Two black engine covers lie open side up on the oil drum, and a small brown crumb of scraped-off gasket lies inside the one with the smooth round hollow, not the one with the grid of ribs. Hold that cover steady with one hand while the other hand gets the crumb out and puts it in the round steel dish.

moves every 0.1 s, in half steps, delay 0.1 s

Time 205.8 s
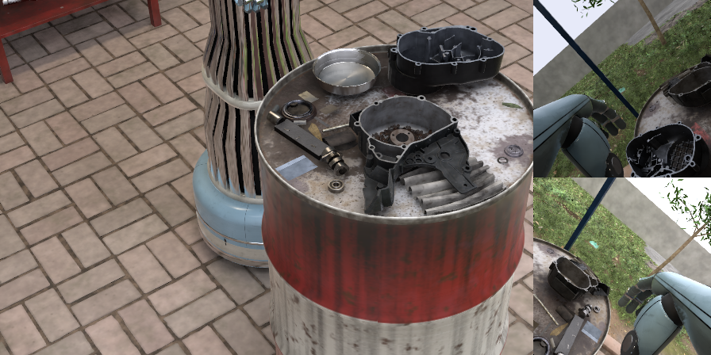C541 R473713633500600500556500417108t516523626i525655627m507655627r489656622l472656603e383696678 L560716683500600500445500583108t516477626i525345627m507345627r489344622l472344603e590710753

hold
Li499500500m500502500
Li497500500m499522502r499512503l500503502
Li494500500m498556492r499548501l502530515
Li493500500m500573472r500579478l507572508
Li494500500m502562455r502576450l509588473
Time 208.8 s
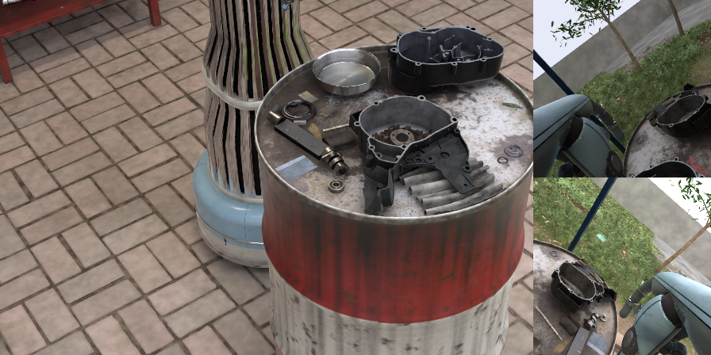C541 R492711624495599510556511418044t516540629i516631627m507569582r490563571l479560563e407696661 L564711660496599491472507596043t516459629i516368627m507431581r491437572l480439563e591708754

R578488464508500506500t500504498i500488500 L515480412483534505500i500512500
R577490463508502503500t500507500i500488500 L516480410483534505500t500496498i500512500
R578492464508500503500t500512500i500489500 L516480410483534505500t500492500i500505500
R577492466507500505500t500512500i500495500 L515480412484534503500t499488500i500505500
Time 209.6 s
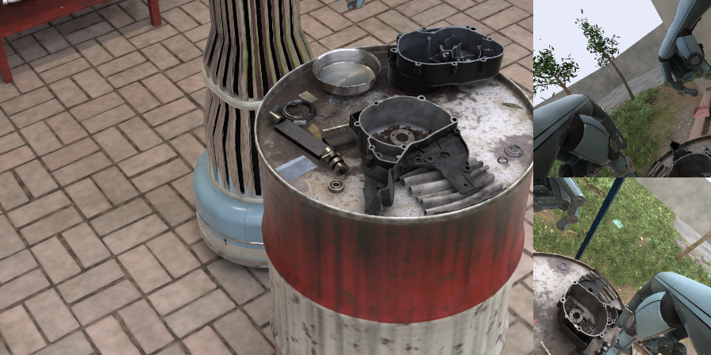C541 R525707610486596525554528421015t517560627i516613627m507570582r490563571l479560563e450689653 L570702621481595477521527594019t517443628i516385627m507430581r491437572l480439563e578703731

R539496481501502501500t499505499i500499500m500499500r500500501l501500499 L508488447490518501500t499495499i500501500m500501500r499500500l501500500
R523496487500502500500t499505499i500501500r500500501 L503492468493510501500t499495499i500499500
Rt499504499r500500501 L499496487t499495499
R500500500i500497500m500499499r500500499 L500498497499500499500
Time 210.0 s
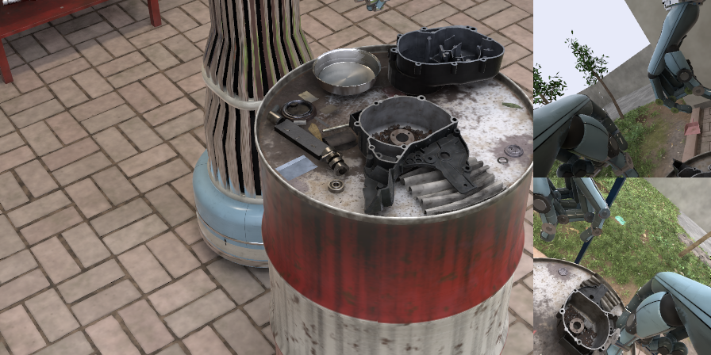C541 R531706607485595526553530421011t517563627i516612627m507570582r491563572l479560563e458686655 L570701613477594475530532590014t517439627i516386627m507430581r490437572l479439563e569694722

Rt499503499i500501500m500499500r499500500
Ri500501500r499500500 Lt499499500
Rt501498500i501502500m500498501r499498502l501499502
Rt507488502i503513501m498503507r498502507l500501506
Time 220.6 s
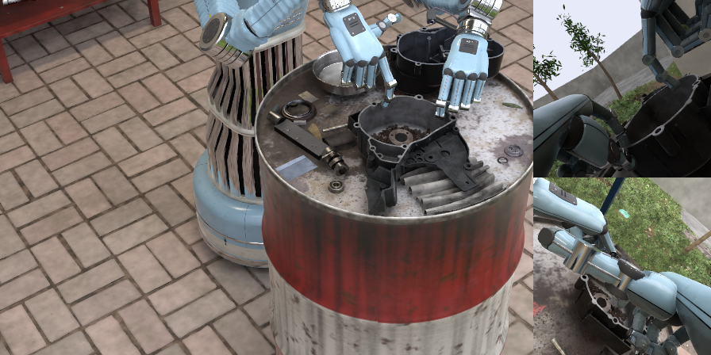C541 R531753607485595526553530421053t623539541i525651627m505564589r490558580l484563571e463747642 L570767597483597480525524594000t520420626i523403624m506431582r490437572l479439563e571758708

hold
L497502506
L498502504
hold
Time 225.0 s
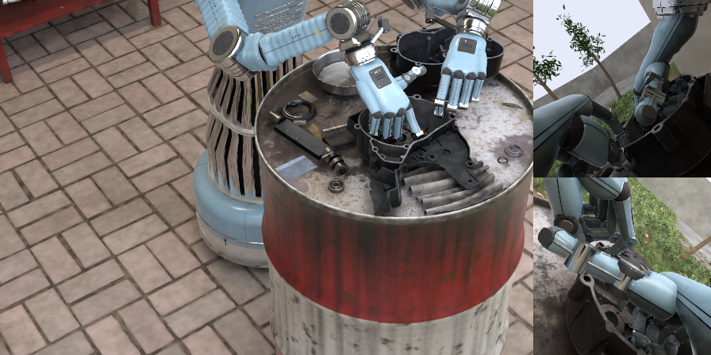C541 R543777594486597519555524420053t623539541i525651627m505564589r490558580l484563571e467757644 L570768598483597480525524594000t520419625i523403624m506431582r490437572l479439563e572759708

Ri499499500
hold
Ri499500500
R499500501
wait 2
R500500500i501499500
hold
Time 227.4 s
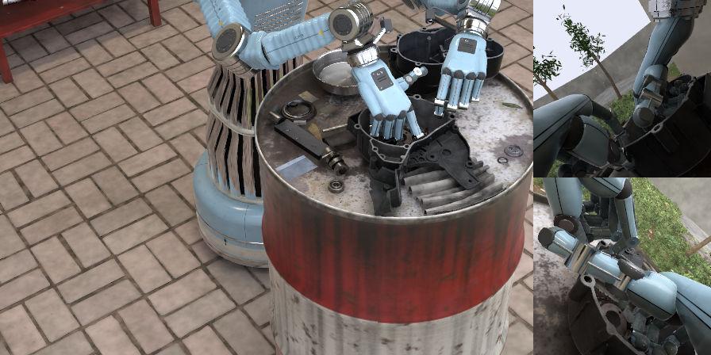C541 R543777594484596522555527421052t623539541i524649627m505564589r490558580l484563571e469755644 L570768598483597480525524594000t520420625i523403624m506431582r490437572l479439563e572759708

Ri502503500
R500500500499500499500i502502501
R499504501493500495500i500502501
R498508504486500491500i499502501
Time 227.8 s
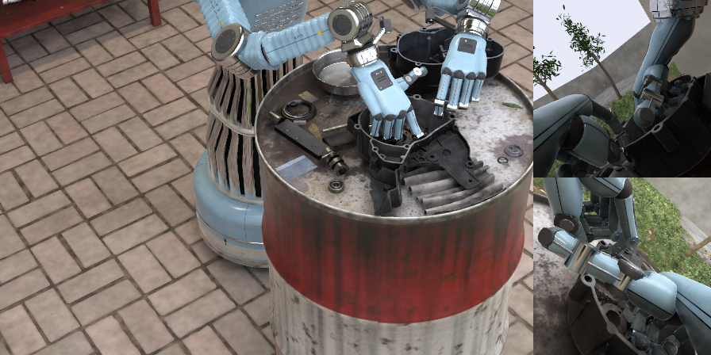C541 R543777594486597520555524420053t623539541i526651628m505564589r490558580l484563571e467757644 L570768598483597480525524594000t520419625i523403624m506431582r490437572l479439563e572759708

R495510507484500488500i497501500
R495510507485500489500i496501499
R497508503492500494500i496501497
R499504501i498502497
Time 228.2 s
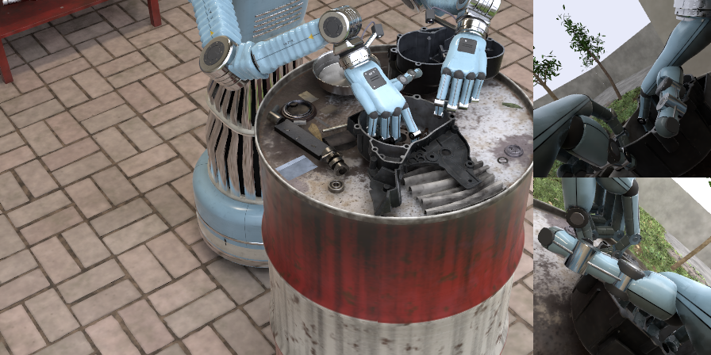C541 R543779595493599510557512418053t623539541i523652628m505564589r490558580l484563571e461763644 L570768598483597480525524594000t520419625i523403624m506431582r490437572l479439563e572759708

Ri501502497
R499500501500502500500i504501499
Ri506499500
Ri506496503
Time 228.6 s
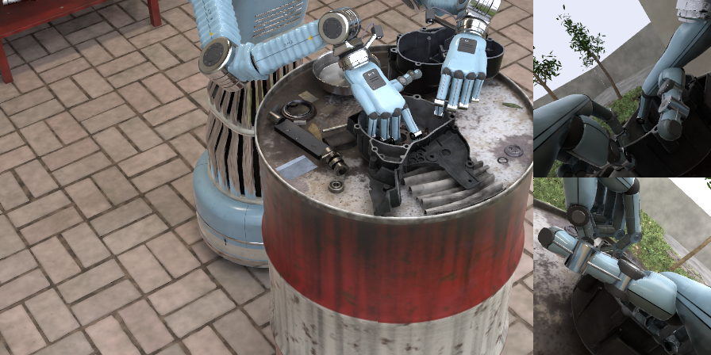C541 R543779595493599510556512418054t623539541i526653625m505564589r490558580l484563571e461763644 L570768598483597480525524594000t520419625i523403624m506431582r490437572l479439563e572759708

Ri504496504
Ri499498502
Ri495500500
R499502501i494501499
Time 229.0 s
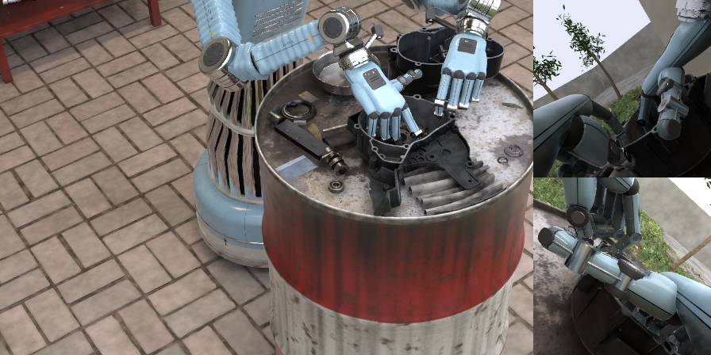C541 R543779595493599510556512418052t623539541i527650628m505564589r490558580l484563571e461763644 L570768598483597480525524594000t520419625i523403624m506431582r490437572l479439563e572759708

Ri494502499
Ri494502499
Ri497502499
Ri500502499
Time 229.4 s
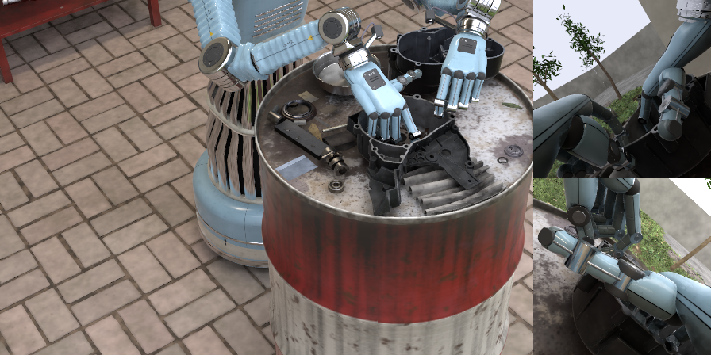C541 R543779595493599510556512418053t623539541i521651627m505564589r490558580l484563571e461764644 L570768598483597480525524594000t520419625i523403624m506431582r490437572l479439563e572759708

R499496499503500503500i504501500
R500490497508500506500i507501500
R500486497512500508500i507500501
R501484499512502508500i504499501
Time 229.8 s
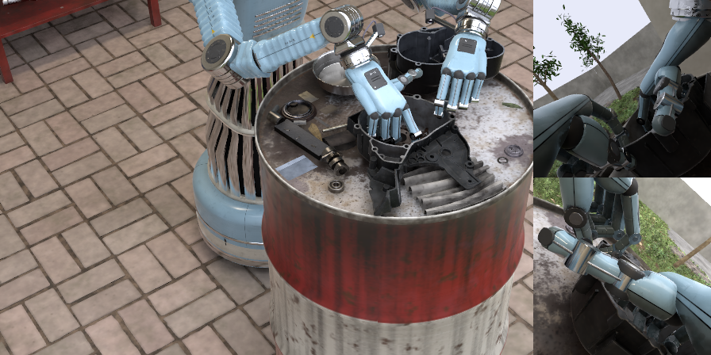C541 R542778594489598516556519419053t623539541i527652627m505564589r490558580l484563571e464760644 L570768598483597480525524594000t520419625i523403624m506431582r490437572l479439563e572759708

R503484497510502508500i499499500
R503486497510500508500i497499500
Ri497500500
Ri498500500
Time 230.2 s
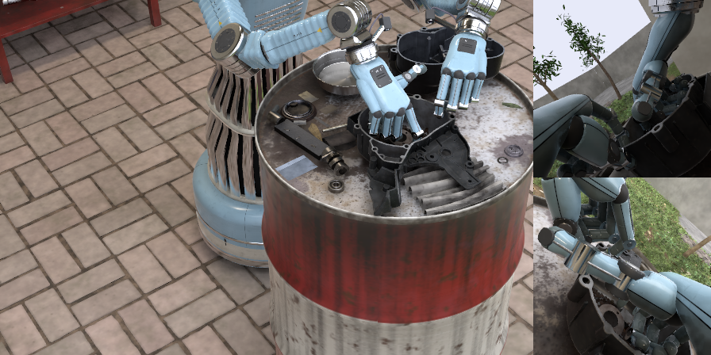C541 R543775594485596522554527421053t623539541i526651627m505564589r490558580l484563571e469755644 L570768598483597480525524594000t520419625i523403624m506431582r490437572l479439563e572759708

hold
hold
R499500501499498499500
R499502501496496496500
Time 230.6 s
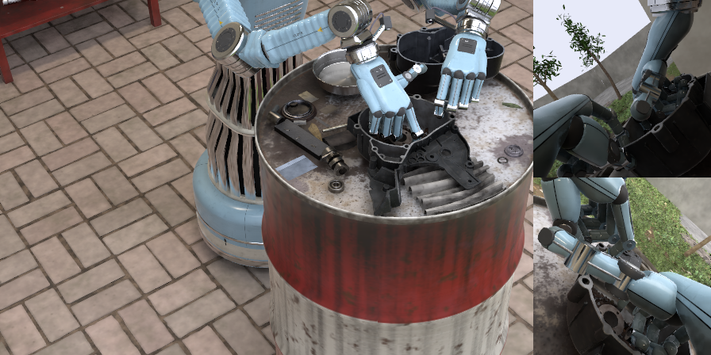C541 R543775594485596522555526421053t623539541i525651628m505564589r490558580l484563571e468755644 L570768598483597480525524594000t520419625i523403624m506431582r490437572l479439563e572759708

R499502501495496494500
R499502501495496494500
R499504501496496496500
R499504501496494496500
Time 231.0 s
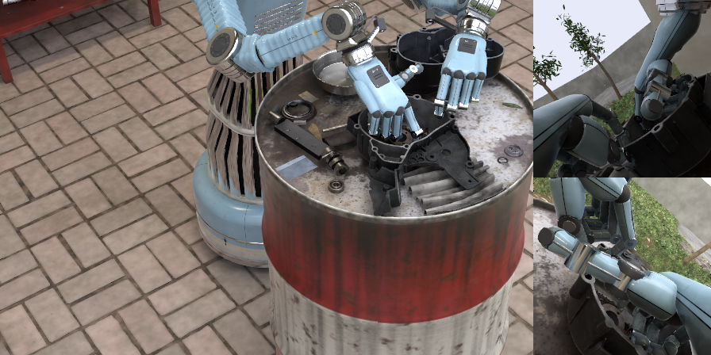C541 R542776594488598517559521422053t623539541i525651628m505564589r490558580l484563571e465758644 L570768598483597480525524594000t520419625i523403624m506431582r490437572l479439563e572759708

R499504501494494497500
R497504503493496495500
R499502501495496494500
R497504500496496496500
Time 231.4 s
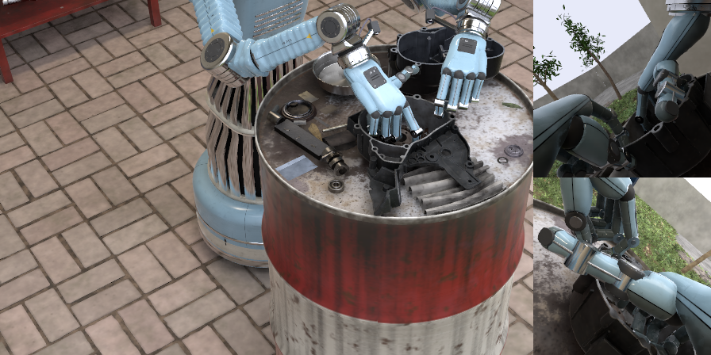C541 R542777594491599512563515423053t623539541i525651628m505564589r490558580l484563571e461761644 L570768598483597480525524594000t520419625i523403624m506431582r490437572l479439563e572759708

R499504501496496496500
R499504501496496496500
R499504501496496496500
R499508501497496497500
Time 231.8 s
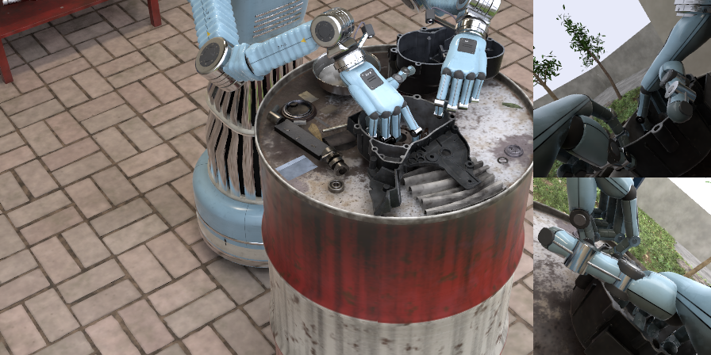C541 R542778594494599509565511425053t623539541i525651628m505564589r490558580l484563571e459764644 L570768598483597480525524594000t520419625i523403624m506431582r490437572l479439563e572759708

hold
R500500503499500499500
hold
hold
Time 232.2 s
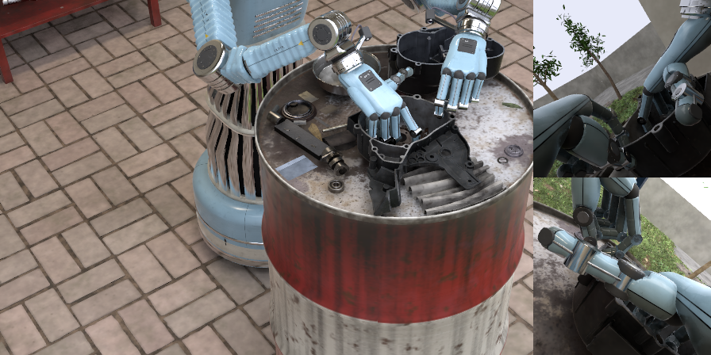C541 R542779594495600508566510425053t623539541i525651628m505564589r490558580l484563571e458765644 L570768598483597480525524594000t520419625i523403624m506431582r490437572l479439563e572759708

hold
R499502501
hold
hold
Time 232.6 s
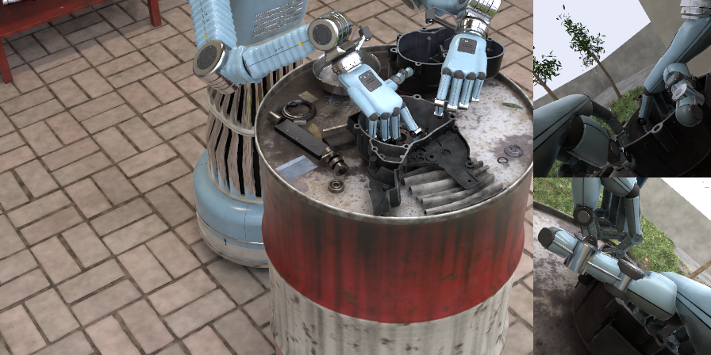C541 R542779594495599509566510425053t623539541i525651628m505564589r490558580l484563571e458765644 L570768598483597480525524594000t520419625i523403624m506431582r490437572l479439563e572759708

hold
hold
hold
hold
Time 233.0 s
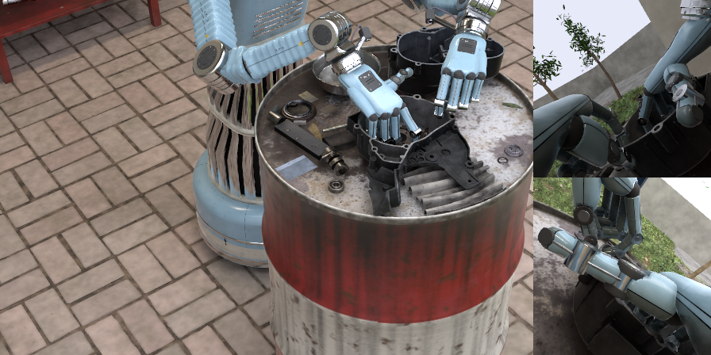C541 R542779594495599509566510425053t623539541i525651628m505564589r490558580l484563571e458765644 L570768598483597480525524594000t520419625i523403624m506431582r490437572l479439563e572759708

R500500500
hold
hold
R500500503
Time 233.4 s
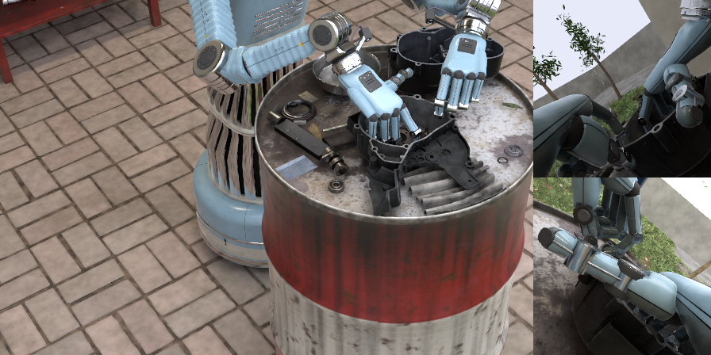C541 R542779594495600508566510425053t623539541i525651628m505564589r490558580l484563571e458765644 L570768598483597480525524594000t520419625i523403624m506431582r490437572l479439563e572759708

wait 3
R499500501
hold
hold
R500500500
hold
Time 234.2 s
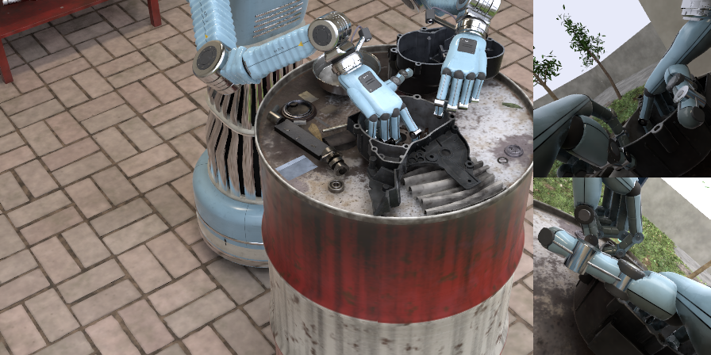C541 R542780594495599509566510425053t623539541i525651627m505564589r490558580l484563571e457765644 L570768598483597480525524594000t520419625i523403624m506431582r490437572l479439563e572759708

hold
hold
R499500501
hold
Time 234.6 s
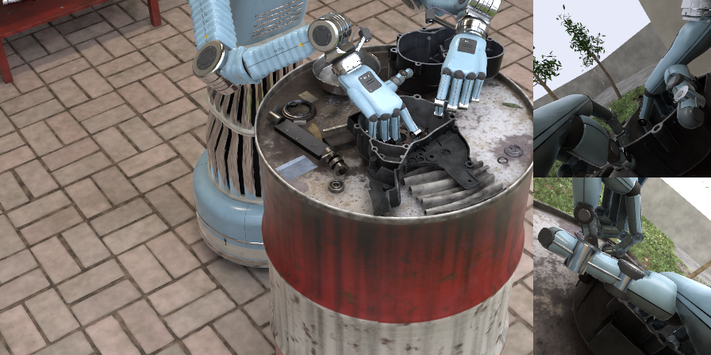C541 R542780594495600508566510425053t623539541i525651627m505564589r490558580l484563571e457765644 L570768598483597480525524594000t520419625i523403624m506431582r490437572l479439563e572759708

hold
R501500501500498500500
R501498501500496500500
R503498500501496499500
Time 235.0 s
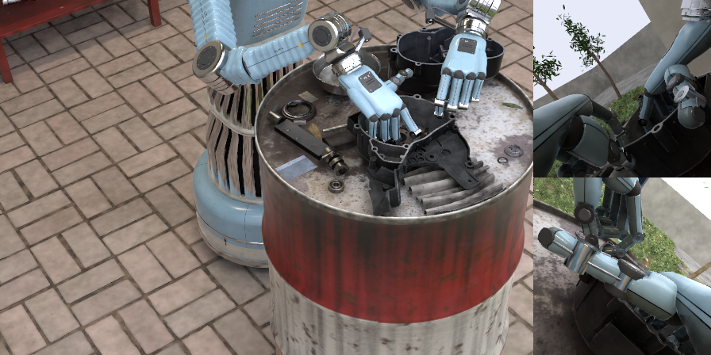C541 R542780594495599508567510426053t623539541i525651627m505564589r490558580l484563571e457765644 L570768598483597480525524594000t520419625i523403624m506431582r490437572l479439563e572759708

R503496500501496499500
hold
hold
hold
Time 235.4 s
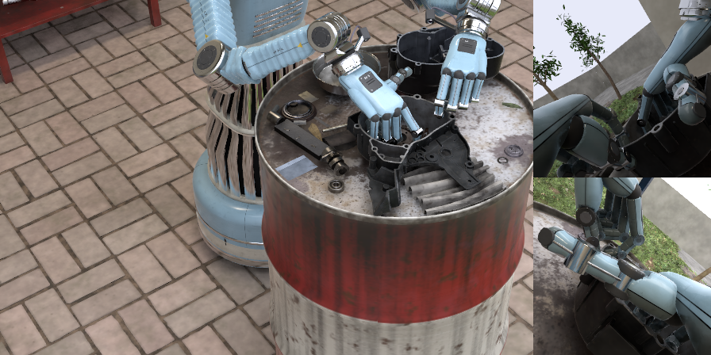C541 R542779594495599509568510428053t623539541i525651627m505564589r490558580l484563571e458765644 L570768598483597480525524594000t520419625i523403624m506431582r490437572l479439563e572759708

R501500501500498500500
R504500504500496500500
R506498503499496499500
R506498503499496499500
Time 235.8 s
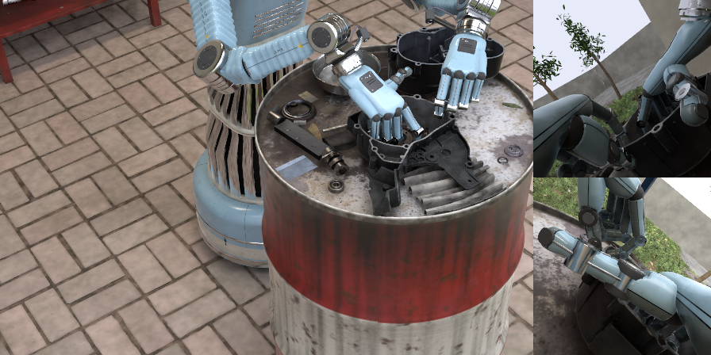C541 R543779595495600509570510429053t623539541i525651627m505564589r490558580l484563571e458765644 L570768598483597480525524594000t520419625i523403624m506431582r490437572l479439563e572759708

hold
hold
hold
R501498501500496500500
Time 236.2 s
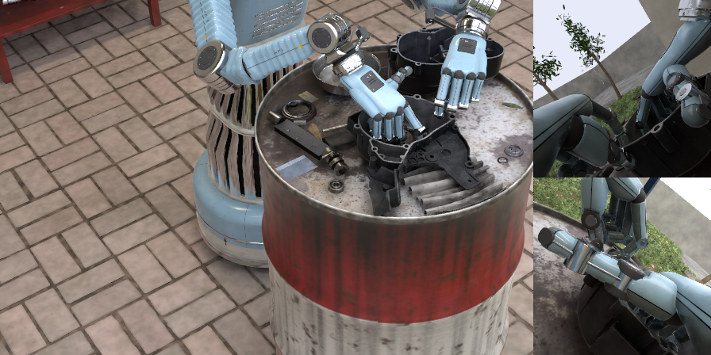C541 R544779595495600508571509430053t623539541i525651627m505564589r490558580l484563571e458765644 L570768598483597480525524594000t520419625i523403624m506431582r490437572l479439563e572759708

R501498501501492499500
R504498502501490499500
R504500502501492499500
hold
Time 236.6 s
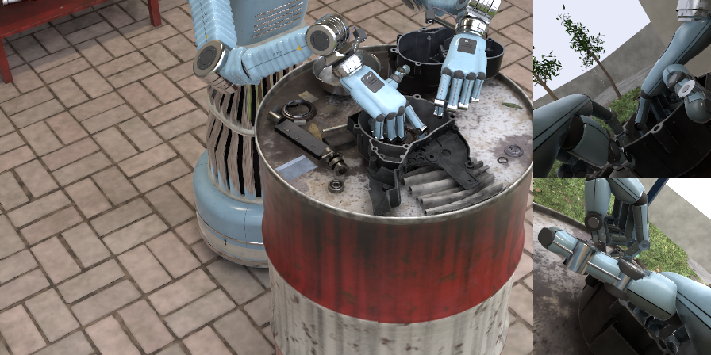C541 R544779595495599509575509434053t623539541i525651627m505564589r490558580l484563571e458765644 L570768598483597480525524594000t520419625i523403624m506431582r490437572l479439563e572759708

R499500501500498500500
R499500501
hold
Ri500499500
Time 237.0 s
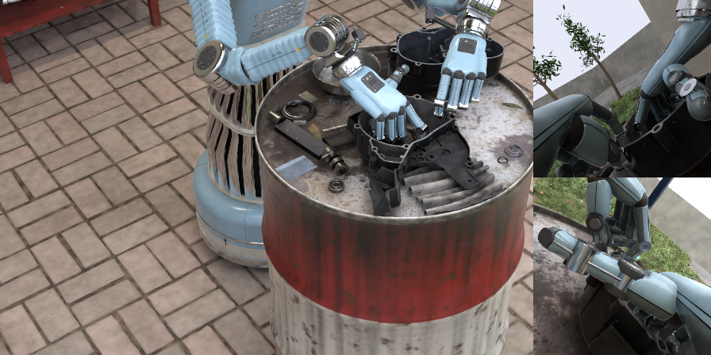C541 R544779595496599509576509435053t623539541i525651627m505564589r490558580l484563571e458765644 L570768598483597480525524594000t520419625i523403624m506431582r490437572l479439563e572759708

R501500501500496500500
R501500501501490499500
R501500501501488499500
R501500501501490499500i501499501
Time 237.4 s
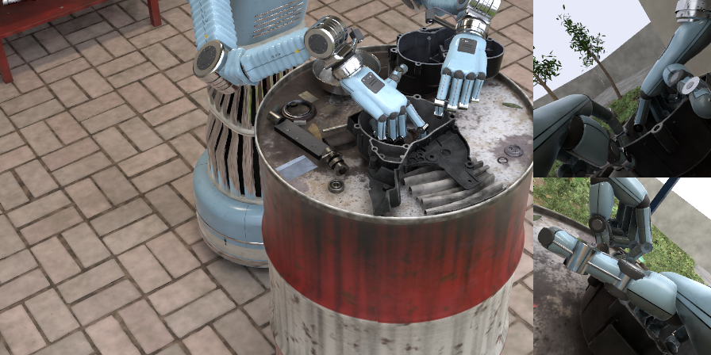C541 R544779595496599509579509440053t623539541i525651627m505564589r490558580l484563571e458765644 L570768598483597480525524594000t520419625i523403624m506431582r490437572l479439563e572759708

R501500501500494500500
hold
Ri500499501
Ri499499501
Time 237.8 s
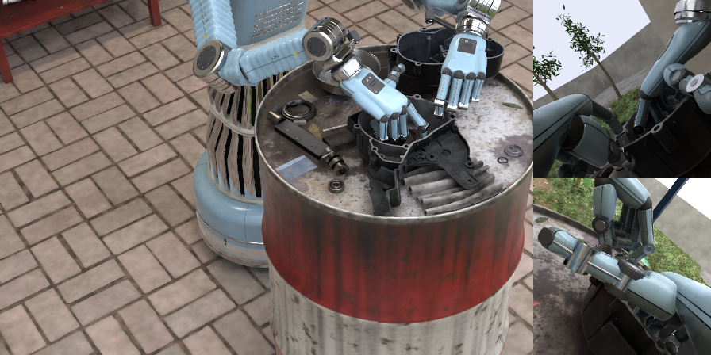C541 R545779595496599509581509442053t623539541i525651628m505564589r490558580l484563571e458765644 L570768598483597480525524594000t520419625i523403624m506431582r490437572l479439563e572759708

R500500500500498500500
R501500501501494499500i498499500
R501500501501492499500i499499499
R501500501501490499500
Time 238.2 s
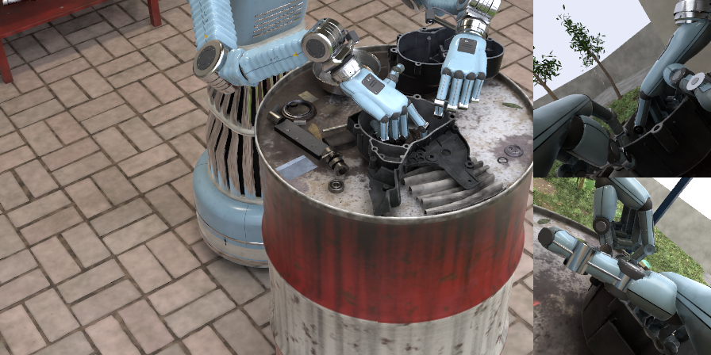C541 R545779595496599510583509445053t623539541i524651628m505564589r490558580l484563571e458765644 L570768598483597480525524594000t520419625i523403624m506431582r490437572l479439563e572759708

R503498500501490499500i501499498
R500498500500492500500i502500499
Ri502501500
Ri501501501
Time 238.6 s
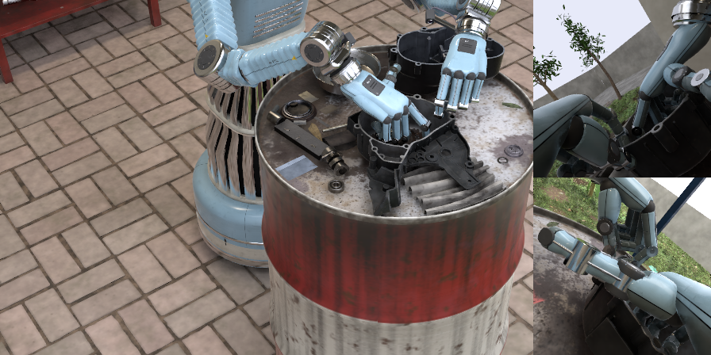C541 R545779595496599510586509450053t623539541i525650626m505564589r490558580l484563571e458764644 L570768598483597480525524594000t520419625i523403624m506431582r490437572l479439563e572759708

hold
Ri499500501
R501500501501496499500
R501500501501492499500
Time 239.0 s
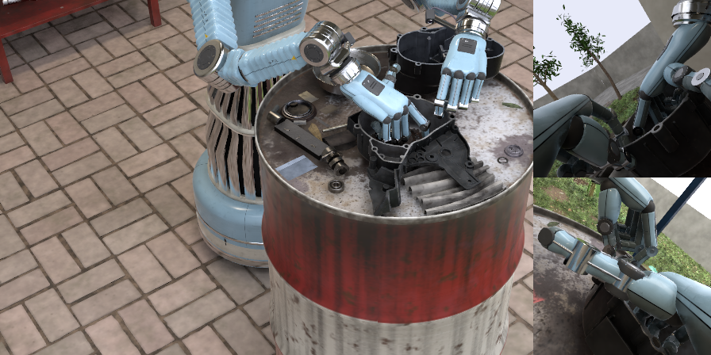C541 R545779595496599510586508451053t623539541i525651627m505564589r490558580l484563571e458764644 L570768598483597480525524594000t520419625i523403624m506431582r490437572l479439563e572759708

R501500501501488499500
R501500501500488497500
hold
Rm499500501
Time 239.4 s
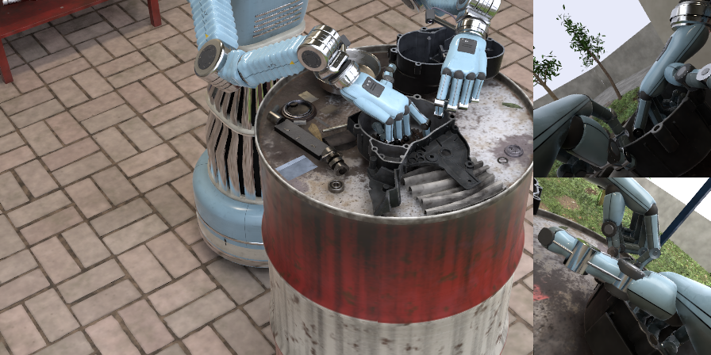C541 R545779595497599510590507457053t623539541i525651628m505564589r490558580l484563571e458764644 L570768598483597480525524594000t520419625i523403624m506431582r490437572l479439563e572759708

Rm499499501
hold
R500498503501500501500
R499486501504504507500m501500500
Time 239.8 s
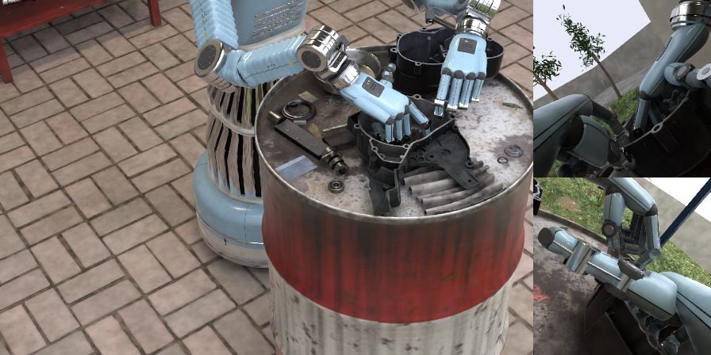C541 R545779595496599510590508457052t623539541i525651628m504564589r490558580l484563571e459764644 L570768598483597480525524594000t520419625i523403624m506431582r490437572l479439563e572759708

R500476500505508512500m501501499
R501476501505512514500
R503484503505512514500
R503486503505512512500
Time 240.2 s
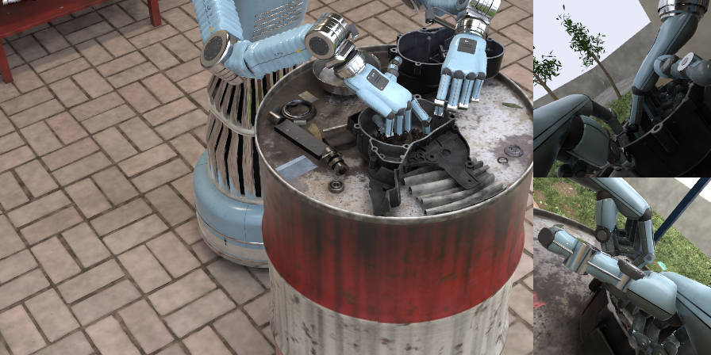C541 R545775596488598515585518451053t623539541i525651628m505564588r490558580l484563571e464757643 L570768598483597480525524594000t520419625i523403624m506431582r490437572l479439563e572759708

R501486504505512512500
R501486504505512512500
R503488503504512510500
hold
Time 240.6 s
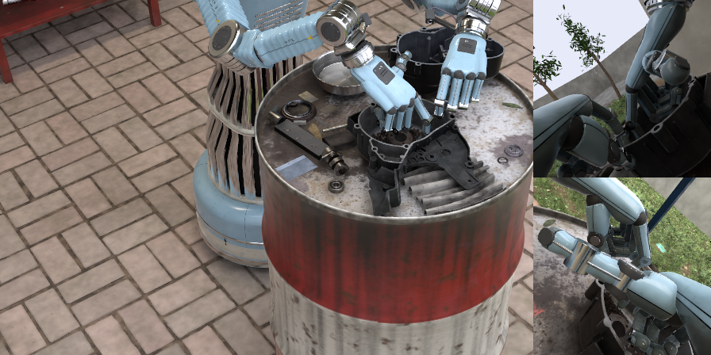C541 R545772596481596521578527443053t623539541i525651628m505564588r490558580l484563571e468752644 L570768598483597480525524594000t520419625i523403624m506431582r490437572l479439563e572759708

hold
R499500501
hold
hold
hold
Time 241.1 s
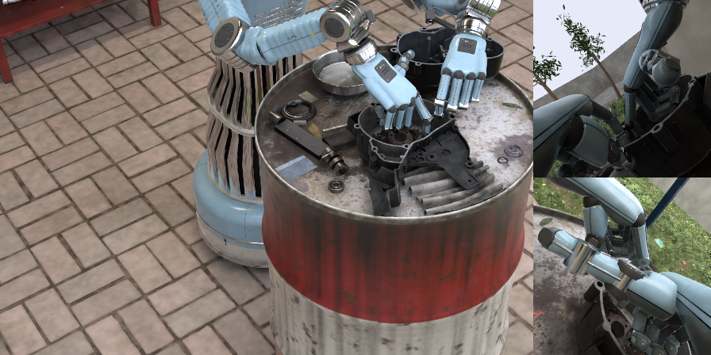C541 R545772597481596520578527443053t623539541i525651628m505564588r490558580l484563571e469752644 L570768598483597480525524594000t520419625i523403624m506431582r490437572l479439563e572759708

R501504499499496499500
R502508496497492494500
R500510494498490491500
R500508494496490493500
